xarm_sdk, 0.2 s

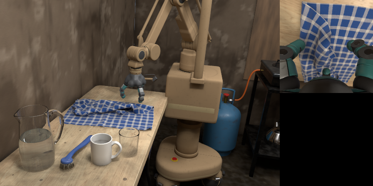R 287 472 102, 0 0 -100, 29 96 0, 96, tips 0 -59 120, 50 29 119, -50 29 119. Camera -14 1713 592, 20 -91 -35, -97 -23 4
arm.set_servo_cartesian([286.7, 471.6, 102.0, -179.8, 0.1, 163.0])
arm.set_gripper_position(615)
arm.move_thumb(0.0, -59.3, 119.8)
arm.move_index(50.1, 29.0, 119.3)
arm.move_middle(-50.4, 29.1, 119.4)

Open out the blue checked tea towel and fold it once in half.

arm.set_servo_cartesian([289.4, 473.8, 89.6, -179.7, 0.1, 168.5])
arm.set_gripper_position(491)
arm.move_thumb(0.0, -49.3, 119.8)
arm.move_index(40.2, 22.9, 119.3)
arm.move_middle(-40.4, 23.1, 119.4)
